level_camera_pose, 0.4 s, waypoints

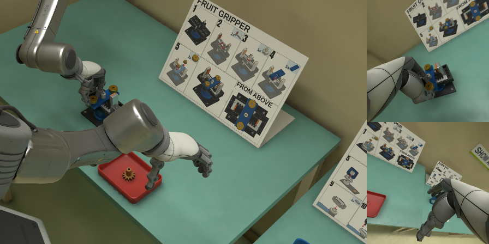R 55 876 723, 0 100 0, 89 0 46, 104, tips 9 -10 133, 25 112 135, 7 113 135, -11 113 131. L -170 1032 1112, 0 100 0, -52 0 -85, 12, tips 15 -30 134, 17 -70 135, 7 -47 80, -11 -43 71. Base. Camera 1132, 6 70 71, 100 -9 0
R514719431500600500589500546104t500500500i500500500m500500500r500500500 L458758528500600500448500415012t500500500i500500500m500500500r500500500 B500500500

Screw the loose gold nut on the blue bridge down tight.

L457758528500600500405500467000t501484496i502515496m500500494r500500495
